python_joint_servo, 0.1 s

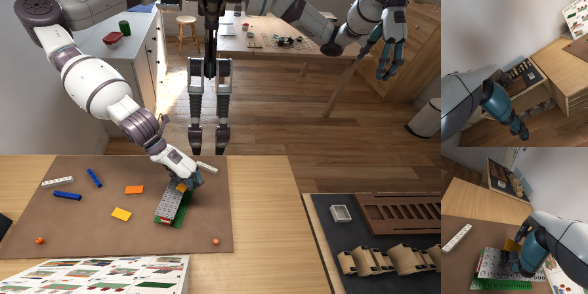R joints 97 44 -105 93 90 -30 -12, 738 -108 107, 3 4 -100, 54 84 5, 13, tips 24 34 133, 26 80 135, 9 54 86. L joints 9 59 45 127 71 -100 14, 455 545 411, 0 0 -100, -100 0 0, 119, tips 21 13 152, 30 -130 154, 6 -130 154. Torso joints 530. Base. Camera 1140 -51 748, -66 9 -74, 6 100 6
right.servo_j([1.698, 0.774, -1.836, 1.622, 1.574, -0.527, -0.203])
right.gripper.move(0.013)
right.move_thumb(0.024, 0.034, 0.133)
right.move_index(0.026, 0.080, 0.135)
right.move_middle(0.009, 0.054, 0.086)
left.servo_j([0.150, 1.038, 0.782, 2.217, 1.237, -1.750, 0.240])
left.gripper.move(0.119)
left.move_thumb(0.021, 0.013, 0.152)
left.move_index(0.030, -0.130, 0.154)
left.move_middle(0.006, -0.130, 0.154)
torso.move(0.530)
base.move(0.000, 0.000, 0.000)

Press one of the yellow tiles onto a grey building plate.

right.servo_j([1.650, 0.815, -1.773, 1.633, 1.787, -0.619, -0.557])
right.gripper.move(0.010)
right.move_thumb(0.024, 0.035, 0.133)
right.move_index(0.026, 0.077, 0.134)
left.servo_j([0.150, 1.038, 0.782, 2.216, 1.236, -1.750, 0.239])
